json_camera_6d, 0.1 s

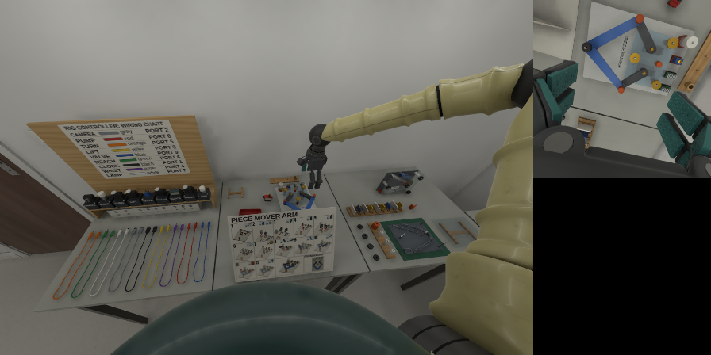R 203 4 837, -1 71 71, -13 -70 70, 105. Base. Head -5 45. Camera 835, 0 -71 -71
{"arm": {"position": [0.203, 0.004, 0.837], "rotation": [-0.992, 0.085, -0.093, -0.126, -0.703, 0.700], "gripper": 0.105}, "base": [0.000, 0.000, 0.000], "head": [-0.089, 0.785]}

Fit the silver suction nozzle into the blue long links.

{"arm": {"position": [0.205, -0.035, 0.840], "rotation": [-0.992, 0.087, -0.091, -0.126, -0.705, 0.698], "gripper": 0.110}, "base": [0.000, 0.000, 0.000], "head": [-0.089, 0.785]}
